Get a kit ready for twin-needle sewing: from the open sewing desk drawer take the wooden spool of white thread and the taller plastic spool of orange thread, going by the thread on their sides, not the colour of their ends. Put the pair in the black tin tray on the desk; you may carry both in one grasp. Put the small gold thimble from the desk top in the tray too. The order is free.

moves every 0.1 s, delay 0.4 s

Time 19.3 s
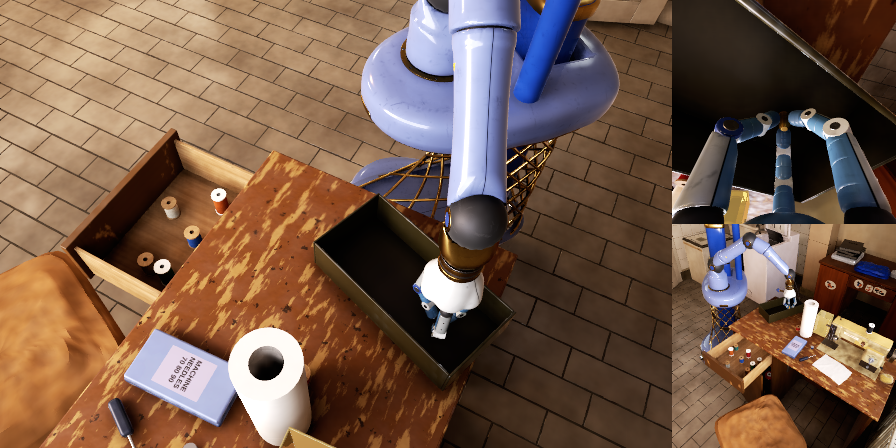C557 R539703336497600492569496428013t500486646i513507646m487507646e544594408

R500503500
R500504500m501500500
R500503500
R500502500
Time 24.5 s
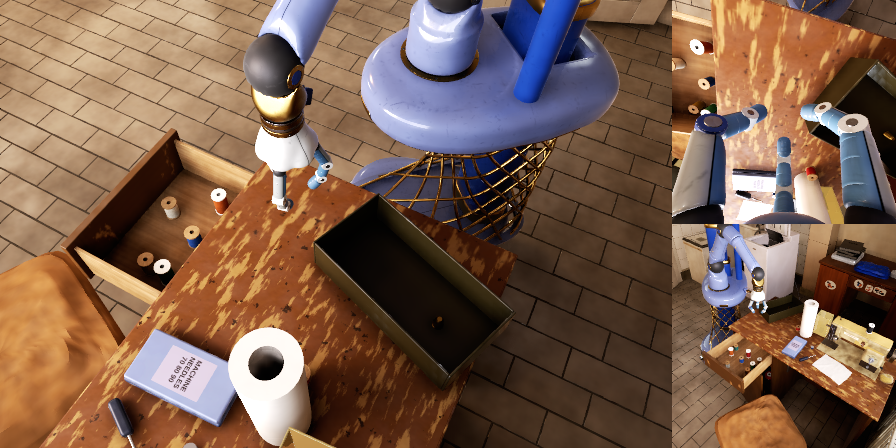C557 R480678384503600503569500427045t500470647i527515647m473515647e524576438

R468505524503501499500
R468507524502501499500
R469510523502500500500
R470513522503500500500
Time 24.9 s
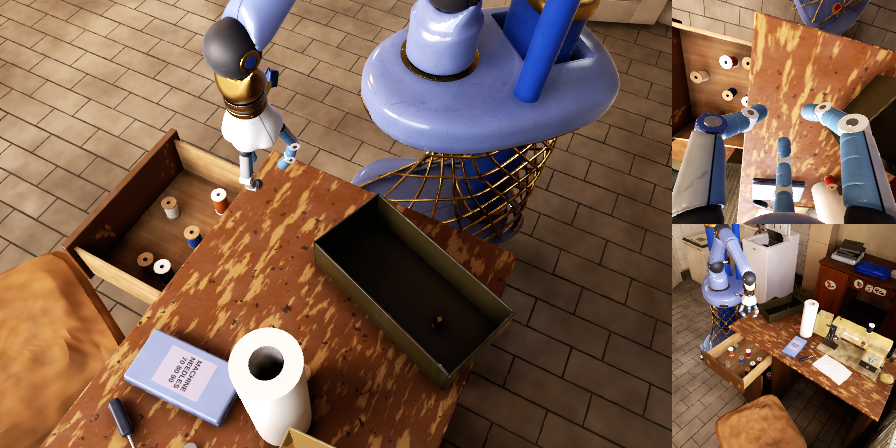C557 R468679395505600506569501427045t500470647i527515647m473515647e518577440

R471517521503500500500
R473521520502500499500
R477527518
R481531515501500500500
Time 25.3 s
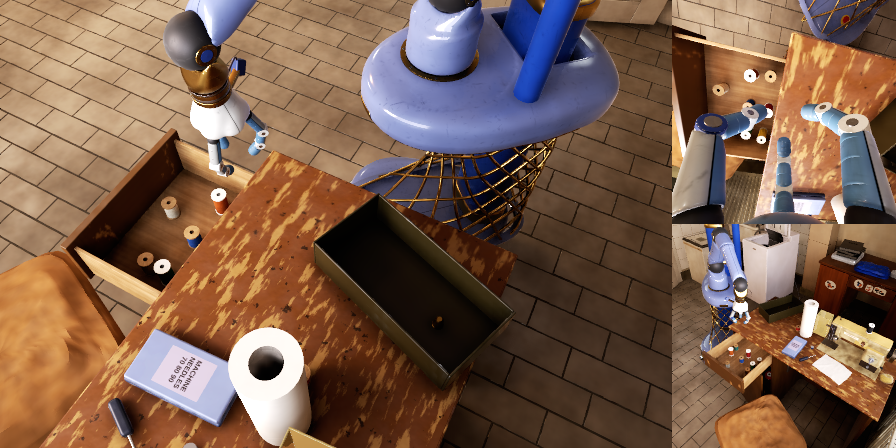C557 R454682405506599509568503427045t500470647i527515647m473515647e511581441

R485534511
R489535508
R493534506
R495532505
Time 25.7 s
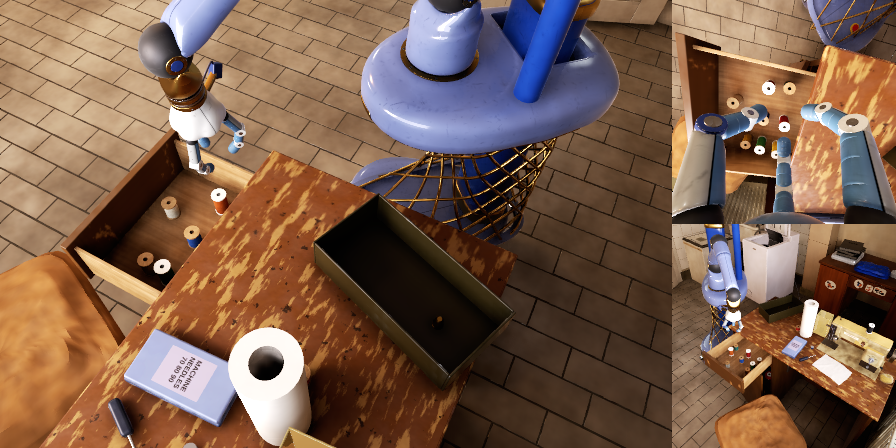C557 R444692413508599512568503427045t500470647i527515647m473515647e502588441

R497530503
R499529502
R500526502e495513493
R500522501
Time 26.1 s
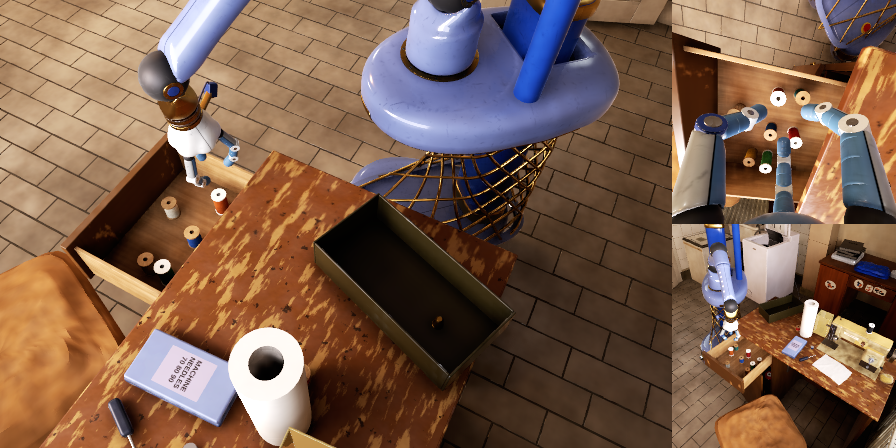C557 R440706416508599513568504427045t500470647i527515647m473515647e494596440

R500517501
R500513501
R500508501
R500505500
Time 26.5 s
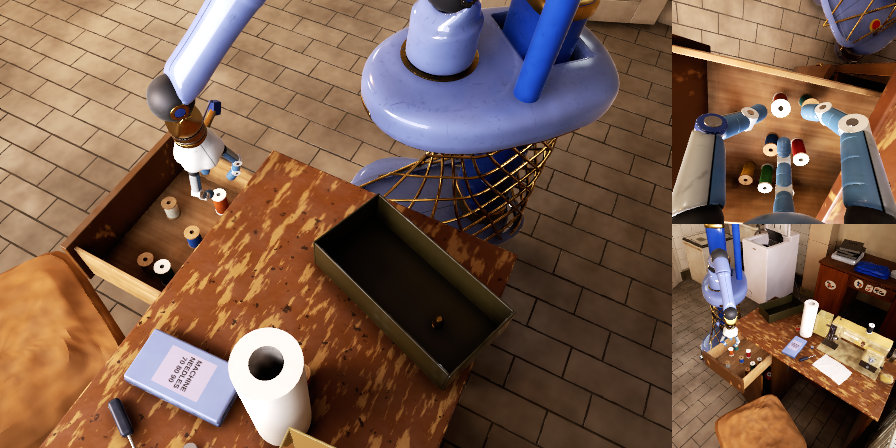C557 R439718417507599513568504427045t500470647i527515647m473515647e491603438

R501502500
hold
R500500500
hold
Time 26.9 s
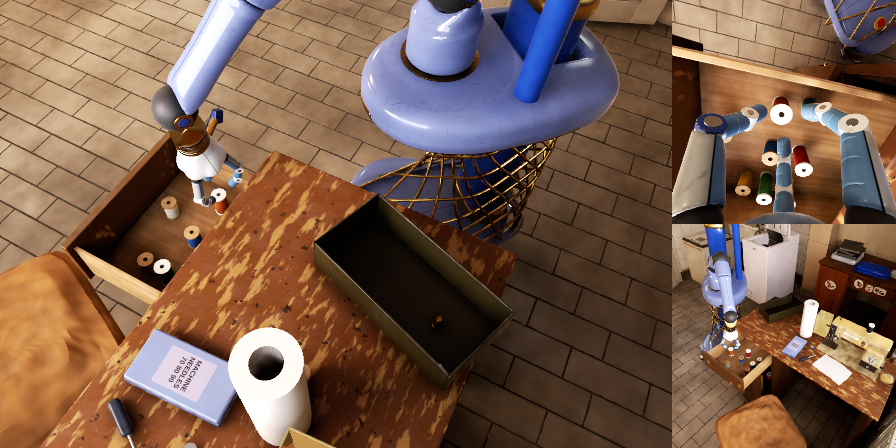C557 R439723418507599512568504427045t500470647i527515647m473515647e489606437

hold
R500501500
R500503500
R500506500
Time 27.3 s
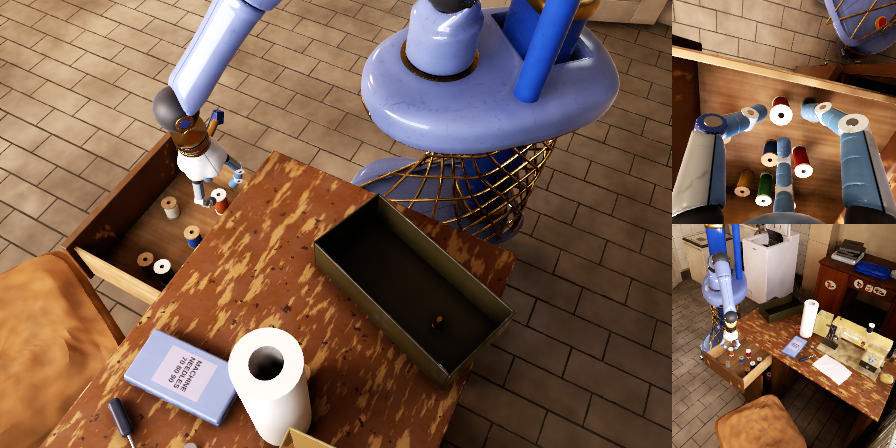C557 R439724418507599512568504427045t500470647i527515647m473515647e489607437

R500508500
R500510500
R500511500
R500512500
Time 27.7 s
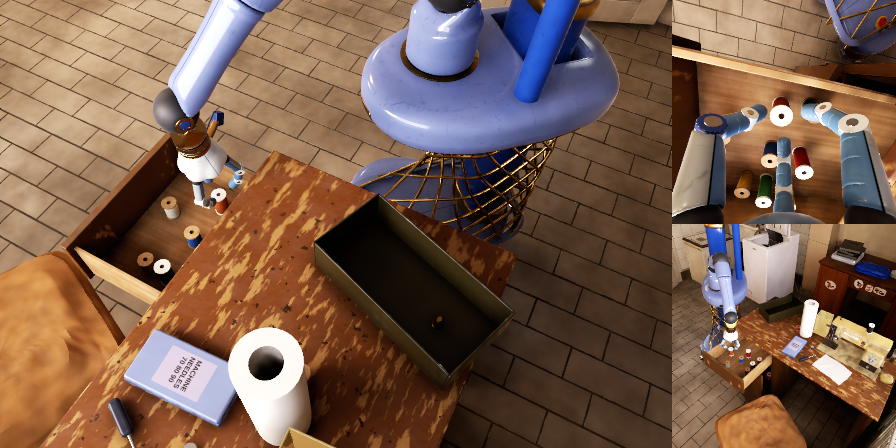C557 R439725418507599512568504427045t500470647i527515647m473515647e489607437

R499512500
R500511500
R500509500
R500507500
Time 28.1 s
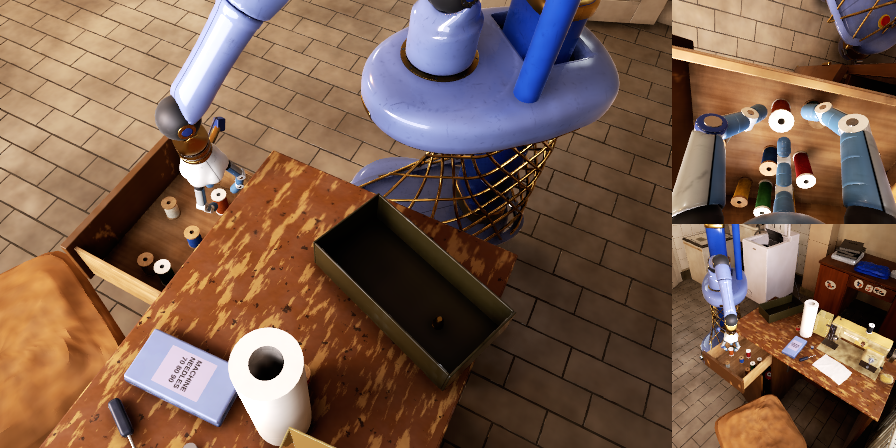C557 R439729418507599512568504427045t500470647i527515647m473515647e487610436

R500504500
R500502500
hold
Rt500503500i498499500m503498500
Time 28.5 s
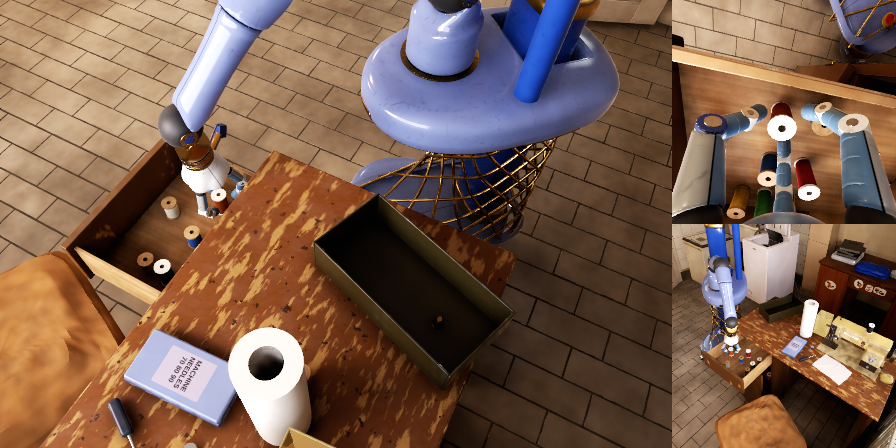C557 R439733418507599512568504427045t500470647i527515647m473515647e486613435

Rt500505500i493496500m505497500
Rt500505500i491495500m505497500
Rt500505500i496497500m505497500
Rt500505500i496498500m505497500
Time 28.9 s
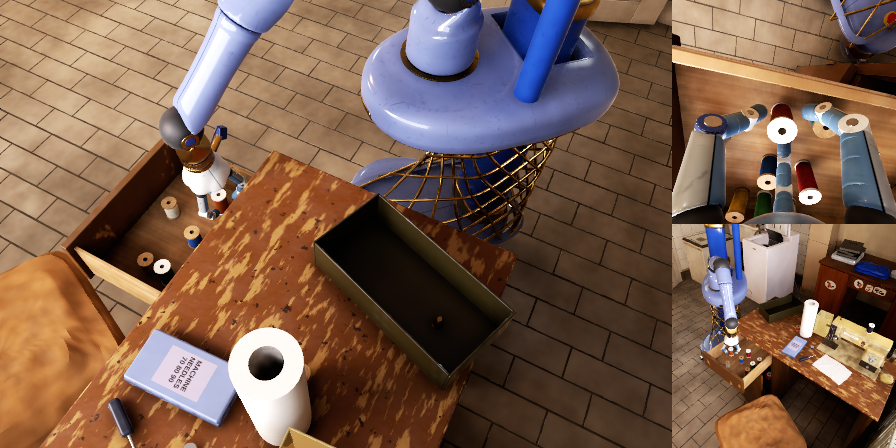C557 R439734418507599512568504427045t500470647i527515647m473515647e486614435

Rt500503499i497498499m504498499
Rt500504498i493496497m506496497
Ri494497498
Rt500504499m505497498
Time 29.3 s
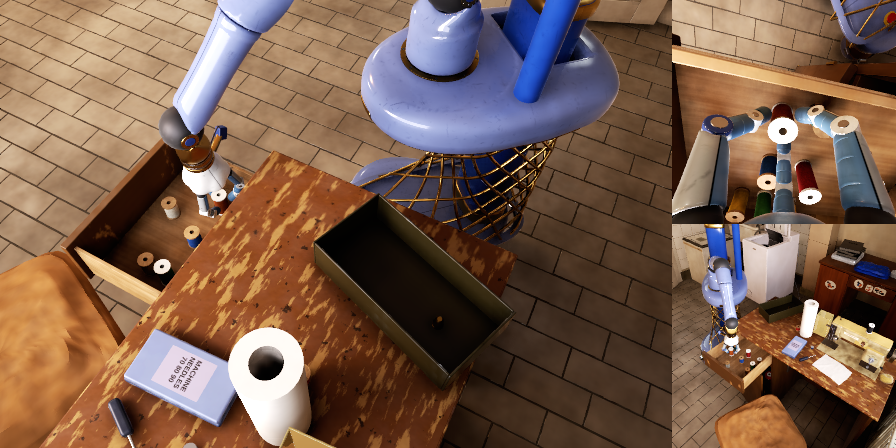C557 R439734418507599512568504427031t500476647i520511647m479512647e486614435

hold
hold
Ri495497498
Rt500503499i496497498
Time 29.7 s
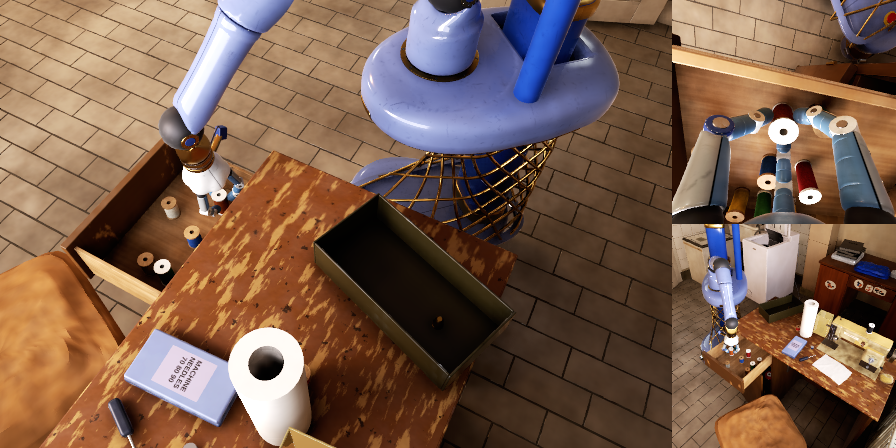C557 R439734418507599512568504427028t500477646i518510646m481511646e486614435

hold
Rm504498498
R500499500
R500498500
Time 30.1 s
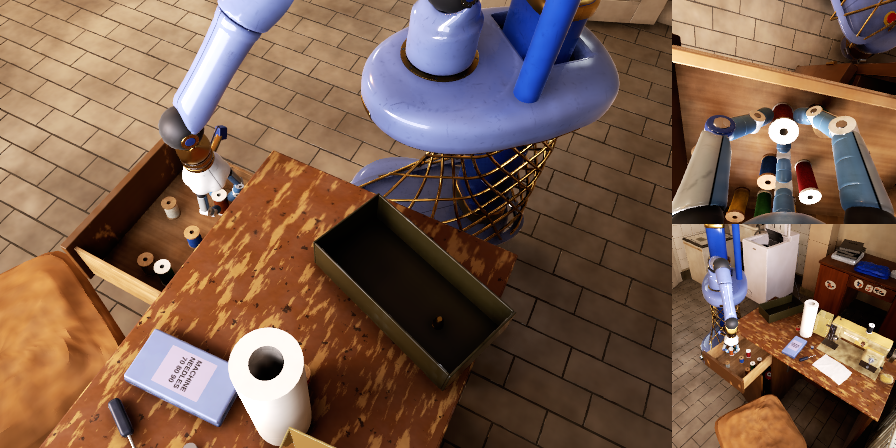C557 R439734418507599512568504427028t500478646i518510647m481511647e486614435

R500495500
R500491500
R500488500
R500484500
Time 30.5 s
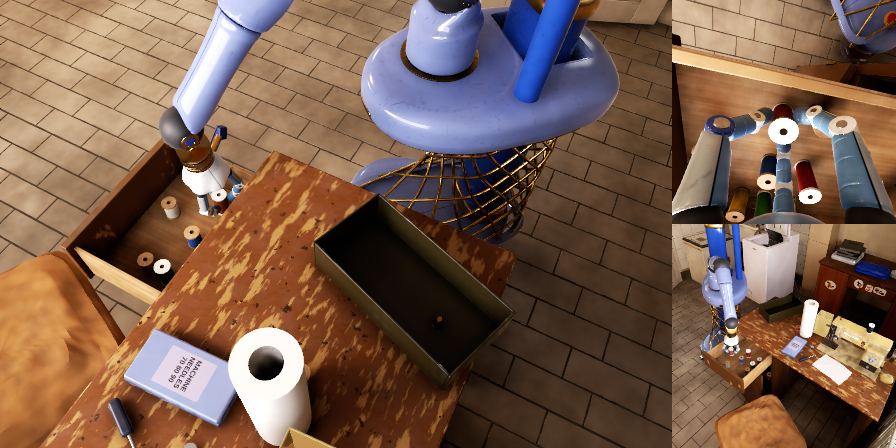C557 R439734418507599512568504427028t500478646i518510646m481511646e486614435

R500479500
R500475500
R500471499
R501468499
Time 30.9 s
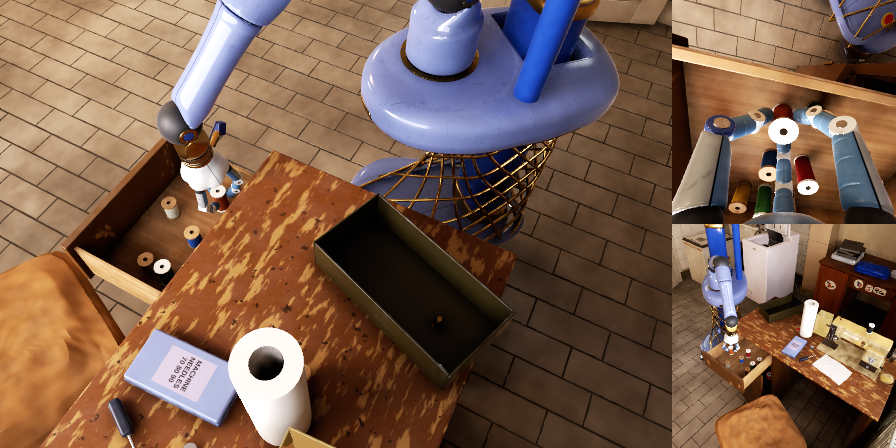C557 R439730417507599512568504427028t500478646i518510646m481511646e487612436

R501465499
R500463499
R500461499t500504499i495498498m504497499
R501459498i494497498
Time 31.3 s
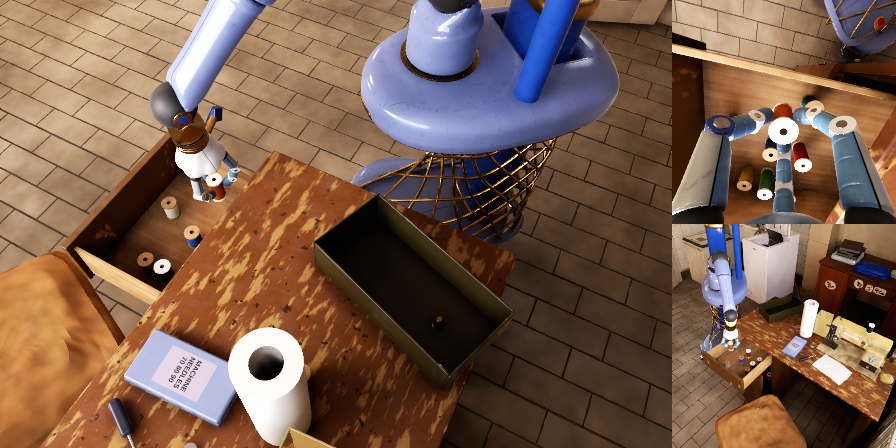C557 R439719417507599512568504427028t500478646i518510646m481511646e489605438

R503457497t500505498m505496498e516481503
R506458496
R509458494
R513460490500501500500
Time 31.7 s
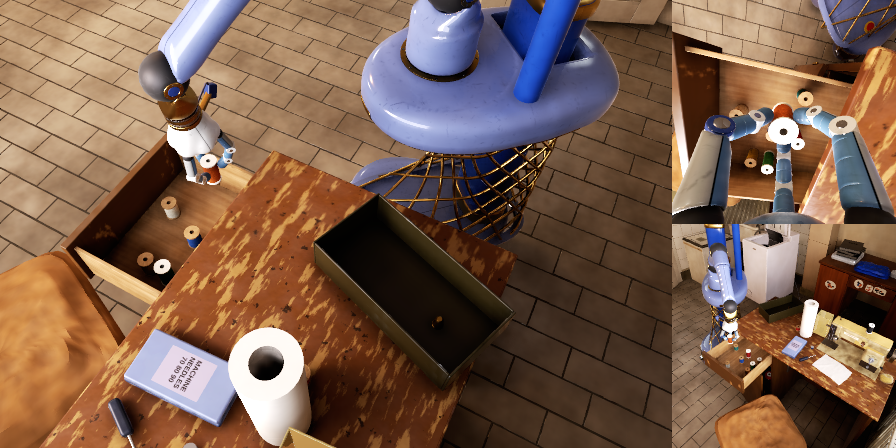C557 R439703417507599512568504427028t500478647i518510646m480511647e494597440

R517464486500502500500
R523471481500503499500
R527477479500504499500
R531484476500505500500
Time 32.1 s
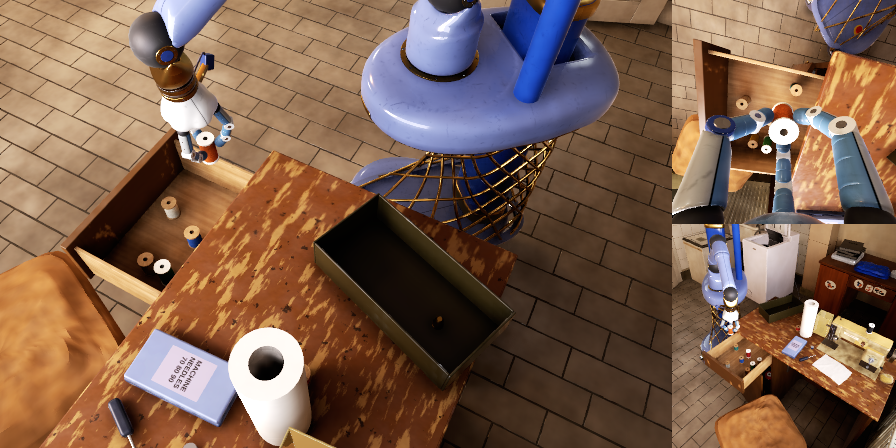C557 R442686415507599512568504427027t500478646i518511647m480511647e501589442

R534489475500505500500t500503499i496497498m505497498
R535493474500505500500m504498498
R535495474500505500500
R535497474499505499500
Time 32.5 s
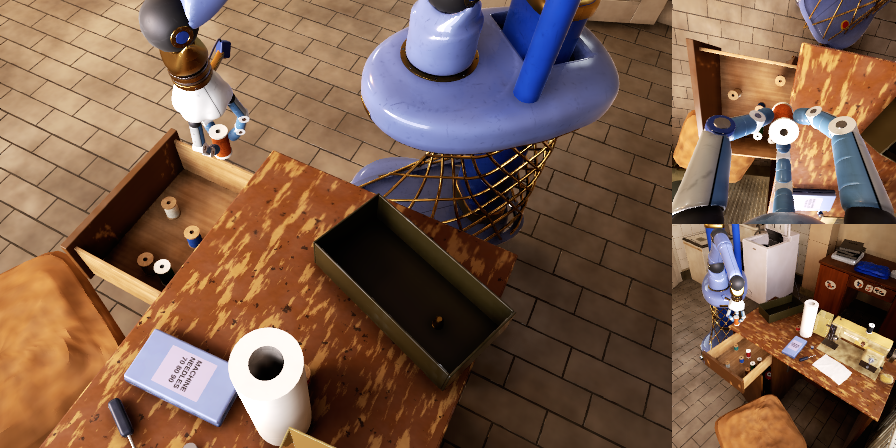C557 R452674406507599511565504424027t500478646i518511647m480511647e509582442

R535498475499505499500
R534499476500505500500
R535499475500505500500
R535499474500505500500
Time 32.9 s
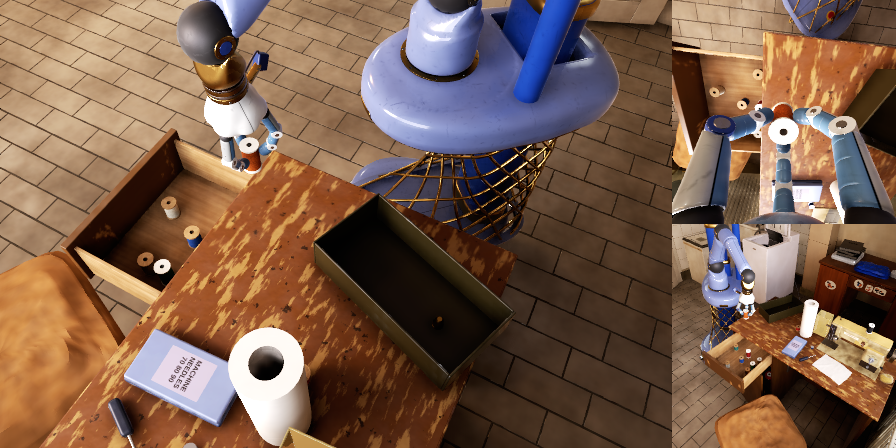C557 R466672395507599511559505419028t500478646i518510646m480511646e517579440

R535499475499505500500
R535499474499505500500
R535500474499505500500
R535501474500504500500
